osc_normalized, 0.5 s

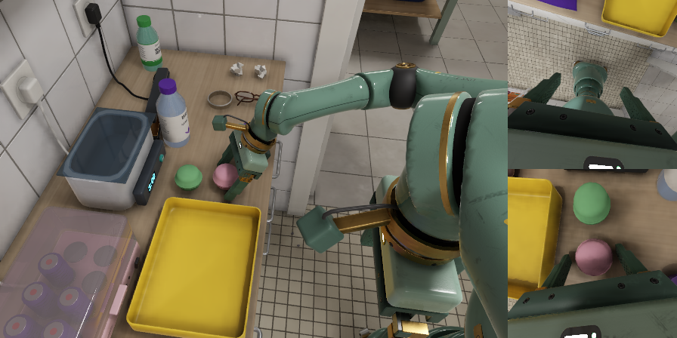R 632 -286 873, 46 16 -87, 34 -94 0, 82. L 409 51 1154, 0 0 -100, 0 -100 0, 110. Camera 528 218 1527, 6 -64 -77, -99 -12 3

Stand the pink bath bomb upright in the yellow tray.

[0.001, -0.003, 0.059, 0.000, 0.000, 0.000, 0.20, 0.000, 0.000, 0.000, 0.000, 0.000, 0.000, -1.00]
